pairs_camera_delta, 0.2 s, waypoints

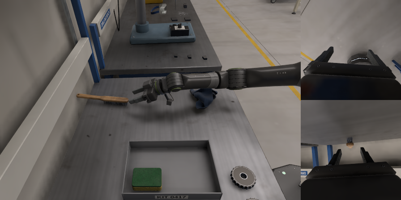R -78 -16 938, -86 28 42, -16 65 -75, 60. L 641 691 469, 5 76 65, -69 -44 57, 110. Camera 1547, -5 -76 -65

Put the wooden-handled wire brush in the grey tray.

R: position x=-8 y=-2 z=+1 rotation rx=+0.0 ry=-0.3 rz=+1.1 | L: position x=+0 y=+0 z=+0 rotation rx=+0.0 ry=-0.1 rz=+0.1
